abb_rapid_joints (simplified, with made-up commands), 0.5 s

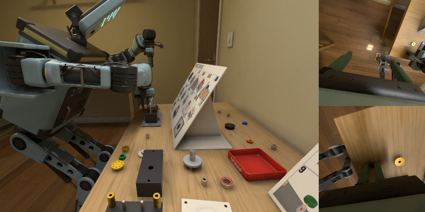R joints 116 0 -92 92 -98 88 2, 430 85 12, 0 0 -100, 100 0 0, 15. L joints 136 66 -74 109 105 -114 47, 448 363 248, 0 0 -100, 0 -100 0, 110. Torso joints 304. Base. Camera 570 -757 297, -6 95 -30, 100 5 -5
T_ROB_R: MoveAbsJ [116.2,0.2,-92.0,91.9,-97.6,88.2,2.0], v10, fine, tool0;
T_ROB_R: g_MoveTo 15.3;
T_ROB_L: MoveAbsJ [136.3,66.0,-73.7,108.6,105.0,-114.4,46.7], v10, fine, tool0;
T_ROB_L: g_MoveTo 110.0;
Set_torso [304.0];
Set_base [0.0,0.0,0.0];

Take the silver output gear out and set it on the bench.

T_ROB_R: MoveAbsJ [116.9,0.2,-91.3,92.2,-96.9,88.9,2.1], v10, fine, tool0;
T_ROB_R: g_MoveTo 28.0;
